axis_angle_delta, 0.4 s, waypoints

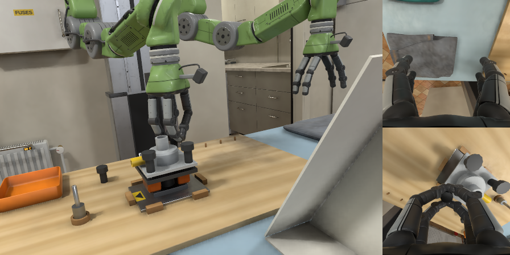R 534 -98 116, 0 0 -100, 59 -81 0, 0, tips 18 -4 145, 18 5 146, -18 4 145, -18 -5 145. L 478 386 153, 0 0 -100, 0 -100 0, 126, tips 18 74 147, 18 -74 147, -18 -74 147, -18 74 147. Base. Camera 1091 -290 280, -89 38 -25, 41 91 -9

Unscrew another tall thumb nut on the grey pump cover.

right position: 0.0 0.1 0.4; rotation: 0.00 0.01 -1.00 25.1; gripper: 0.7; thumb: 0.0 -0.9 0.1; index: 0.0 0.8 0.0; middle: 0.0 0.8 0.1; ring: 0.0 -0.8 0.1
left position: 0.0 0.0 0.0; rotation: 0.26 -0.92 0.28 0.1
base: 0.0 0.0 0.0
